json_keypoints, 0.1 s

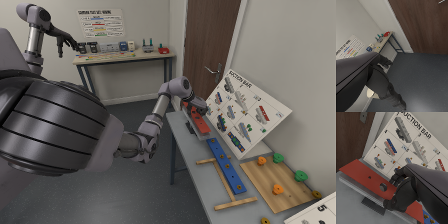R 609 -325 100, 0 -1 -100, 59 -81 1, 45, tips 15 16 124, 23 77 125, 5 77 125, -12 43 55, -28 40 51. L 592 425 346, 0 0 -100, -100 0 0, 96, tips 15 12 123, 26 -105 124, 5 -106 125, -16 -106 122, -40 -102 103. Base. Camera -51 -409 623, 74 27 -62, 35 -94 1
{"right": {"points": [608.2, -323.8, 219.9, 589.4, -298.2, 99.6, 628.0, -351.1, 100.1], "thumb": [15.0, 16.1, 124.1], "index": [23.2, 76.6, 125.1], "middle": [5.0, 76.6, 125.4], "ring": [-11.8, 43.0, 55.3], "little": [-27.7, 39.8, 50.7]}, "left": {"points": [592.4, 425.3, 465.9, 534.3, 425.3, 345.9, 650.3, 425.3, 345.9], "thumb": [15.0, 12.0, 123.1], "index": [25.9, -105.4, 124.4], "middle": [5.0, -106.2, 125.3], "ring": [-16.1, -106.3, 121.7], "little": [-39.7, -102.0, 103.2]}, "base": [0.0, 0.0, 0.000]}

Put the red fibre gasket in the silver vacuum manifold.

{"right": {"points": [608.1, -323.7, 215.1, 593.6, -304.1, 94.9, 623.6, -345.2, 95.4], "thumb": [15.9, 28.2, 122.3], "index": [22.2, 70.3, 124.3], "middle": [5.0, 70.2, 123.6], "ring": [-11.6, 42.6, 55.6], "little": [-27.5, 39.9, 50.6]}, "left": {"points": [592.5, 425.2, 466.0, 534.5, 425.2, 346.0, 650.5, 425.3, 346.0]}, "base": [0.2, 0.1, 0.000]}
